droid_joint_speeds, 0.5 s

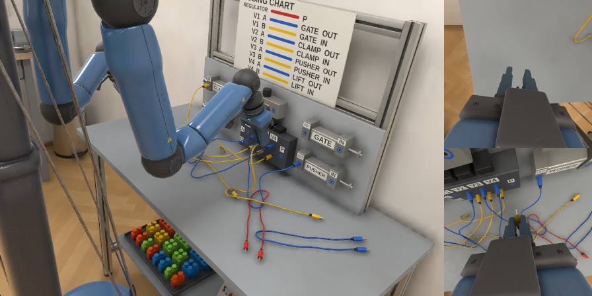R joints -9 8 112 -5 -94 9, 550 -161 173, 43 -1 -90, -3 -100 0, 12. L joints 38 -8 122 15 -100 -44, 385 380 128, 34 -7 -94, -19 -98 0, 25. Torso joints 763. Base. Camera -245 -858 702, 59 65 -48, 77 -64 8

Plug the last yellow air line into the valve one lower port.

[-0.55, 0.27, -0.38, -0.22, 0.04, 0.49, 1.00, 0.00, 0.00, 0.01, 0.00, 0.00, 0.00, 0.73, 0.000, 0.000, 0.000, 0.000]
